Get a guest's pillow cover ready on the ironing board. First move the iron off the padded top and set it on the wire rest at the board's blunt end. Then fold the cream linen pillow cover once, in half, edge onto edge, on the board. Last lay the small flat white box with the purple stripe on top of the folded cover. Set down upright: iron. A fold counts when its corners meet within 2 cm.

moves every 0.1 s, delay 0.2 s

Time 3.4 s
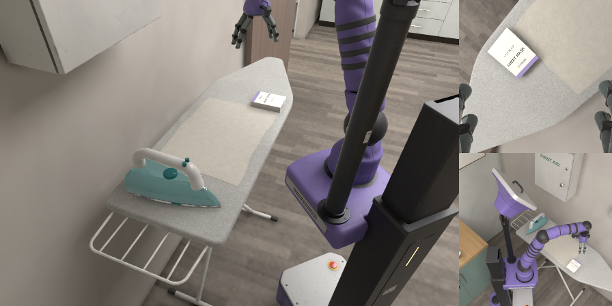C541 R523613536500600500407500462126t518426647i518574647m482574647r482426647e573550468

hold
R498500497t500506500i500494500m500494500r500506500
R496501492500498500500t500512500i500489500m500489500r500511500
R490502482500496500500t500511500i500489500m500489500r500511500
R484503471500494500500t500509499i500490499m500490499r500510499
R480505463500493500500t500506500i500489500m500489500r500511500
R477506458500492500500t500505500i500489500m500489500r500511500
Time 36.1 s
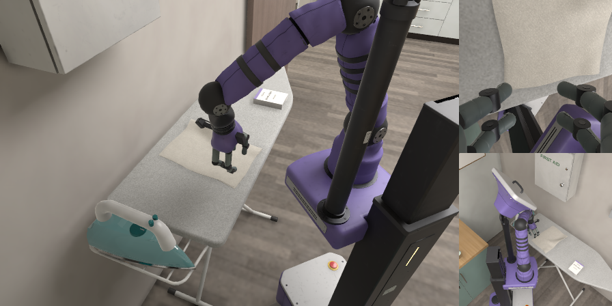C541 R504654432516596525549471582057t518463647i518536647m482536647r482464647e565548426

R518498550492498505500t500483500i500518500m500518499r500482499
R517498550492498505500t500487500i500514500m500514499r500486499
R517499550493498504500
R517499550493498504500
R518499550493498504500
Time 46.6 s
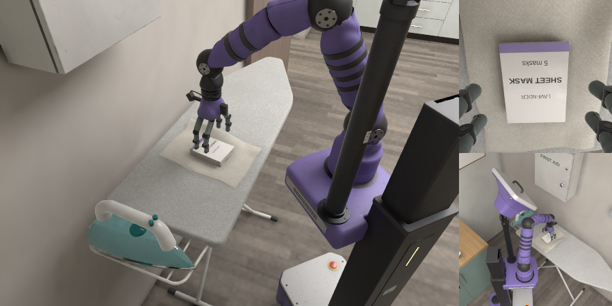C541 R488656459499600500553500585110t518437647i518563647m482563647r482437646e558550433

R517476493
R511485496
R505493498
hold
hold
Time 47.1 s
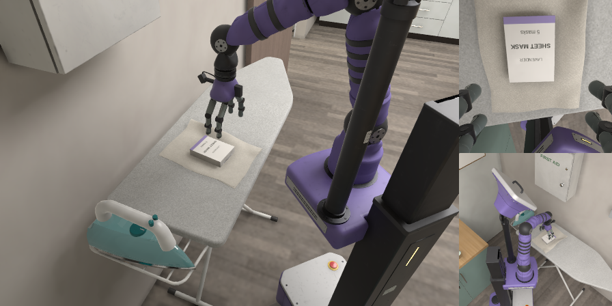C541 R497642455499600500553500585110t518437647i518563647m482563647r482437646e571545435

hold
hold
hold
hold
hold
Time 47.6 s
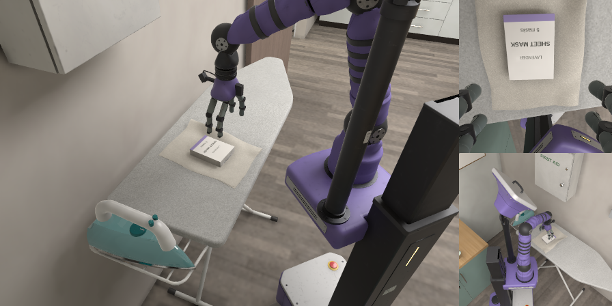C541 R498642455500600500553500585110t518437647i518563647m482563647r482437646e571545435

hold
hold
hold
hold
hold
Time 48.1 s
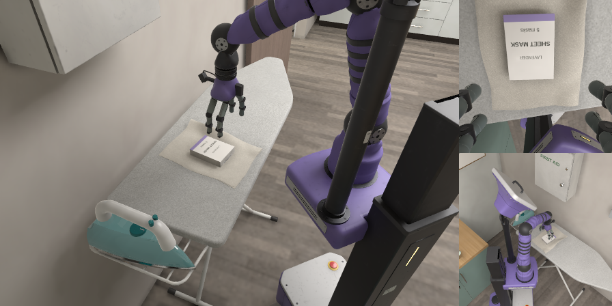C541 R498642455500600500553500585110t518437647i518563647m482563647r482437646e571545435

done
